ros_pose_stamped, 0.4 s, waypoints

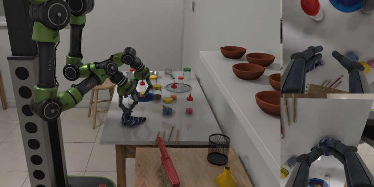R 348 -7 100, 9 1 -100, -98 -19 -10, 0, tips 0 -4 141, 12 5 144, -12 4 144. L 401 199 109, 0 0 -100, 96 30 0, 24, tips 0 21 146, 12 -20 146, -12 -20 146. Base. Camera 507 -1347 728, -7 93 -37, 100 7 -1
right_pose: {position: {x: 0.3477, y: -0.0075, z: 0.1004}, orientation: {x: -0.769, y: 0.637, z: -0.032, w: 0.036}}
right_gripper: {position: 0.0000}
right_thumb: {thumb_x: 0.0000, thumb_y: -0.0043, thumb_z: 0.1413}
right_index: {index_x: 0.0115, index_y: 0.0052, index_z: 0.1437}
right_middle: {middle_x: -0.0115, middle_y: 0.0042, middle_z: 0.1439}
left_pose: {position: {x: 0.4014, y: 0.1987, z: 0.1091}, orientation: {x: -0.593, y: -0.805, z: 0.001, w: 0.001}}
left_gripper: {position: 0.0241}
left_thumb: {thumb_x: 0.0000, thumb_y: 0.0211, thumb_z: 0.1455}
left_index: {index_x: 0.0115, index_y: -0.0197, index_z: 0.1465}
left_middle: {middle_x: -0.0115, middle_y: -0.0205, middle_z: 0.1464}
base: {forward: 0.0000, left: 0.0000, turn_left: 0.000}

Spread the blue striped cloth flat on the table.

right_pose: {position: {x: 0.3451, y: -0.0428, z: 0.0654}, orientation: {x: -0.767, y: 0.640, z: -0.029, w: 0.032}}
right_thumb: {thumb_x: 0.0000, thumb_y: 0.0085, thumb_z: 0.1339}
right_index: {index_x: 0.0115, index_y: -0.0058, index_z: 0.1387}
right_middle: {middle_x: -0.0115, middle_y: -0.0056, middle_z: 0.1389}
left_pose: {position: {x: 0.3984, y: 0.1844, z: 0.1011}, orientation: {x: -0.596, y: -0.803, z: 0.001, w: 0.000}}
left_gripper: {position: 0.0240}
left_thumb: {thumb_x: 0.0000, thumb_y: 0.0211, thumb_z: 0.1456}
left_index: {index_x: 0.0115, index_y: -0.0196, index_z: 0.1465}
left_middle: {middle_x: -0.0115, middle_y: -0.0213, middle_z: 0.1465}
base: {forward: 0.0000, left: -0.0001, turn_left: 0.000}
